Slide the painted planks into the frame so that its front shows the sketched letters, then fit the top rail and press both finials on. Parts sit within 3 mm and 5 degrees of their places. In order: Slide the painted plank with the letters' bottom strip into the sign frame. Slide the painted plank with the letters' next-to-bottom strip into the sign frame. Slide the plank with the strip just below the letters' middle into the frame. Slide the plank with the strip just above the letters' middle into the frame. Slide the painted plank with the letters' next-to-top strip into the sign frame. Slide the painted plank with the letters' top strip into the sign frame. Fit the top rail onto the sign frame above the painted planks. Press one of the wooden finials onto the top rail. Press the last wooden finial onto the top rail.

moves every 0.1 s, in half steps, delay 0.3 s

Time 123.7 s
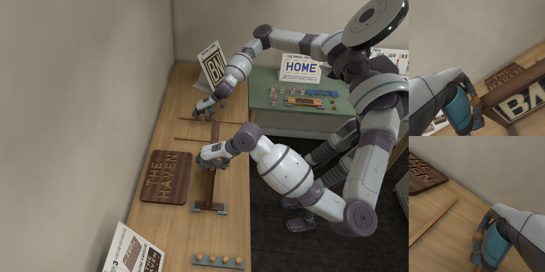C546 R506798570501600500401501511010t524536633i526577635m509556578e597706656 L511730423500600499599500489010t525464633i527424635m509444579e627717362

R501486497500498500500 L502500499t501489496i502512494
R502472492499496498500 Lt501492497i501509496
R503448476498492497500 Lt500497499i500503499
R508430458497490495500 Lt500501500i501500500
R512414439497488495500e479464490 Li501500500
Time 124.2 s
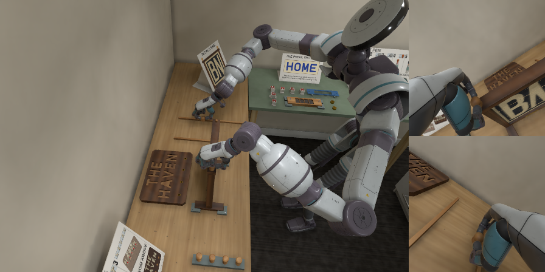C546 R506795569501600500400501509010t524536633i526577635m509556578e597704656 L511730423500600499599500489011t525465633i526423635m509444579e627717362

R512406424497486492500e469456482 L500498500t500501500i500500499
R513404419497484492500e466462475 L500490500t500501500i499500500
R515404415497484492500e464464471 L500478500t500503499i499498499
R515406415497486495500e460464466 L500466500t500507499i499492499m500501504
R515406415498486497500e460464462 L497462495t500509501i499489499m500502508
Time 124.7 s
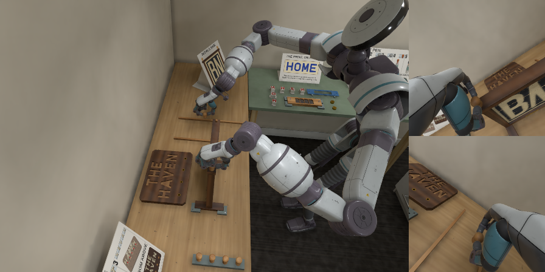C546 R509775555505600498400505499010t524536633i526577635m509556578e592696653 L511730423500600499599499489013t525466634i527421636m509444579e626717362

R516406412499486498500e458464456 L484460480501500502500t499508502i499489500m500502509
R516408409500488500500e456462453 L473462463t499504500m500500508
R516412409501490502500e454462446 L465468451t500500499m500500506
R517412407502492503500e453460438 L460466448t500499499
R517414404502492503500e454460435 L469472461501498502500m500500502
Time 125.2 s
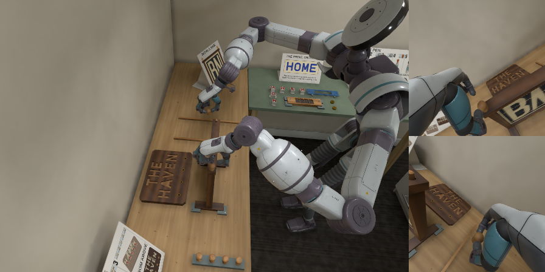C546 R513750532508600497401508486010t524536633i526577635m509556578e581686643 L509720421500600499599500489028t524476635i525409635m509446588e623713363

R517422404502494506500e455460429 L482482476
R518434408502494506500e459464429 L493494490
R516442417502494506500e466468436
R512468439501496504500e475482449
R506492459501498504500e484494465
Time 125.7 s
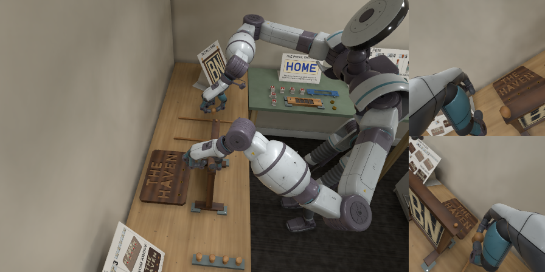C546 R517728507504600499402504479010t524536633i526577635m509556578e569676624 L501714410500600500599500490029t524476633i525408635m509446592e620710364

R502508482499498503500
R501512494
R500510500
hold
R500500500
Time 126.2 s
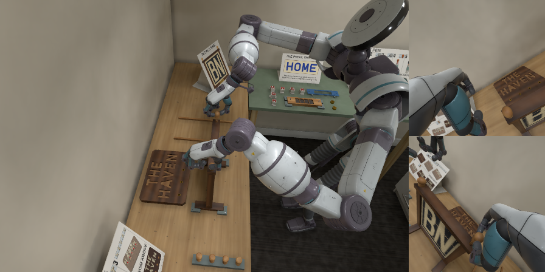C546 R520723495501600500403501476010t524536633i526577635m509556578e565674616 L501714410499600500599501490029t524476633i525408635m509446593e620710364

hold
hold
hold
R500502500
R500506500502500499500
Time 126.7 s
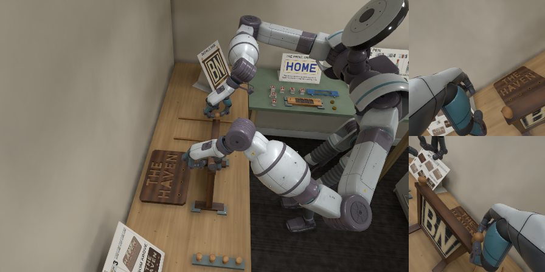C546 R520724495501600500403500476010t524536633i526577635m509556578e565674616 L501714410499600500599501490029t524476633i525408635m509446593e620710364

R500508500
R500510500
R500512500
R500512500 L500500500
R500512500
R500512500
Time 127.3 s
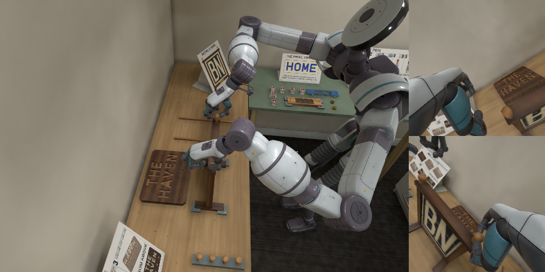C546 R520726495501600500403501476010t524536633i526577635m509556578e565675616 L501714410499600500599501490029t524476633i525408635m509446593e620710364

R500512500502500499500
R500512500
R500512500
R500512500
R500514500
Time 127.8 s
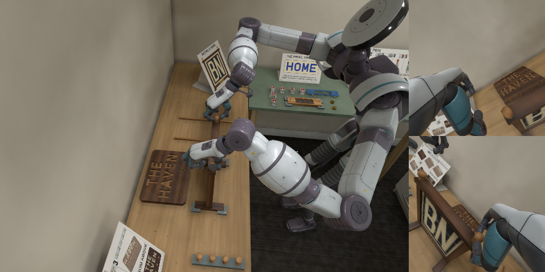C546 R520730495502600501403502476010t524536633i526577635m509556578e565677616 L501714410499600500599501490029t524476633i525408635m509446593e620710364

R500514500
R499500498
R499500498
hold
hold
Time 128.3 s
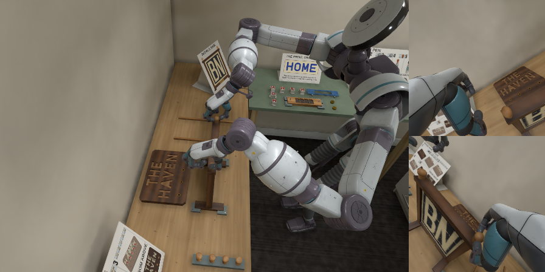C546 R520730495501600501403501476010t524536633i526577634m509556578e565678616 L502714411499600500599501490029t524476633i525408635m509446593e620710364

hold
hold
R502500499
R502496499
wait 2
R499496498
R499494498
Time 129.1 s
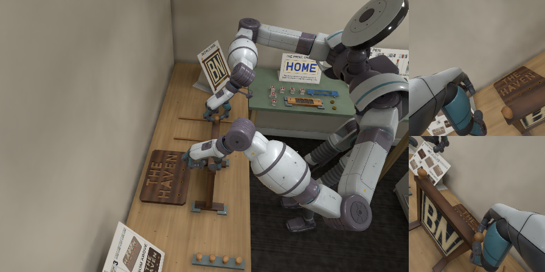C546 R520730495501600501403502476010t524536633i526577635m509556578e565678616 L501714410499600500599501490029t524476633i525408635m509446593e620710364

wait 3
R500498500t502512495
R500500500t502508497i502491496
Rt501503499i501497499
R502498499t500500499i500501500 L502500499
Rt500499500 L507498493
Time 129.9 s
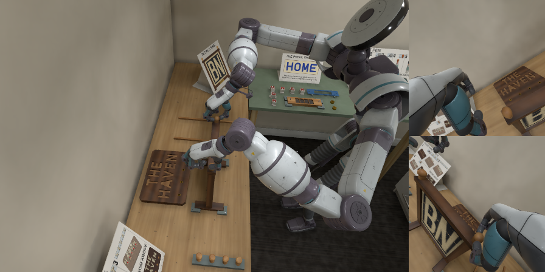C546 R519730495501600501403501476010t524536633i526577635m509556578e565678616 L501714410499600500599501490029t524476633i525408635m509446593e620710364

R502496499 L515492487
R500488500t500499499i500500499 L529486475
R500474500t500497499i500502499 L541482468
R506452501t500493499i499508499m500499504 L548478463
R513436505t500491501i498511500m500500507e504464507 L549476462
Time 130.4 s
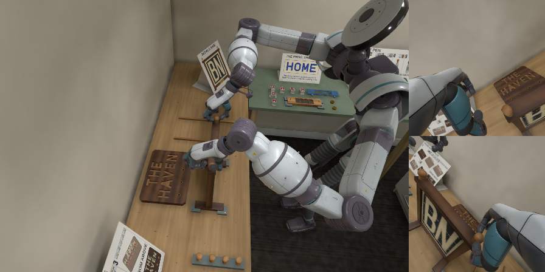C546 R519729495501600501403502476013t524534634i526579635m509556578e565677616 L505712408499600500599501490029t524476633i525408635m509446593e623709362

R531436518t500492502i499511501m500500507e511460519 L548476463
R549444530t500497500i499506500m500500508e517468532 L544480465
R561458536m500500506e520478537 L535486477
R558466536m500499506e521480539 L522486485
R544478526 L509496492
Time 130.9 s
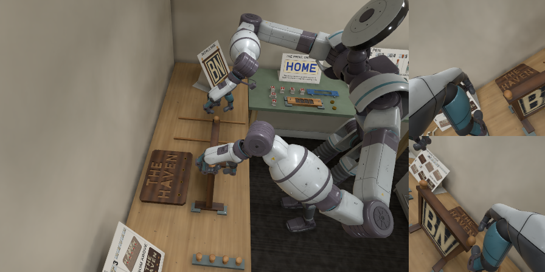C546 R526714498501600501403501476029t524524634i525592635m509555587e567669620 L517707398499600500599501490029t524476633i525408635m509446593e636705354

R526486517
R512496507 L497502499
hold
hold
R500500500500500500500
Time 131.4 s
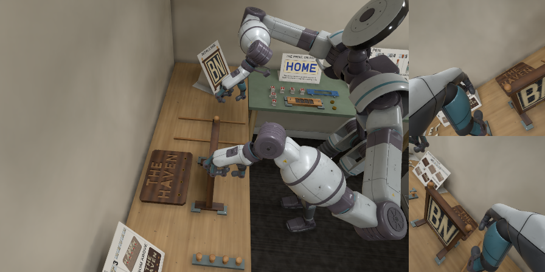C546 R536708504501600501403501476028t524524633i525592635m509554593e570666626 L520705396499600500599501490029t524476633i525408635m509446593e639704353

hold
hold
hold
hold
hold
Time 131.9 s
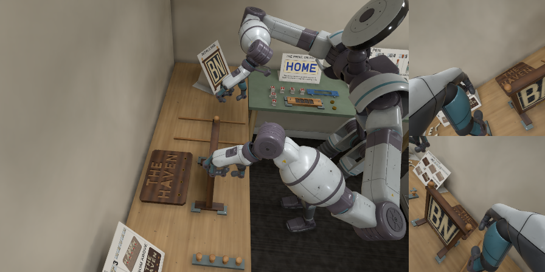C546 R536708504501600501403501476028t524524633i525592635m509554593e570666626 L520705396499600500599501490029t524476633i525408635m509446593e639704353

hold
hold
hold
hold
hold
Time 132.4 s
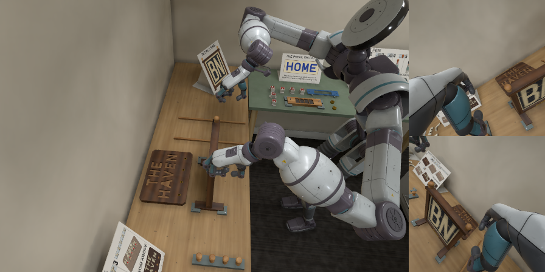C546 R536708504501600501403501476028t524524633i525592635m509554593e570666626 L520705396499600500599501490029t524476633i525408635m509446593e639704353

hold
hold
hold
hold
hold
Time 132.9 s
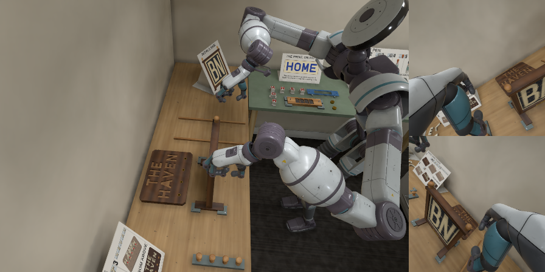C546 R536708504501600501403501476028t524524633i525592635m509554593e570666626 L520705396499600500599501490029t524476633i525408635m509446593e639704353

done
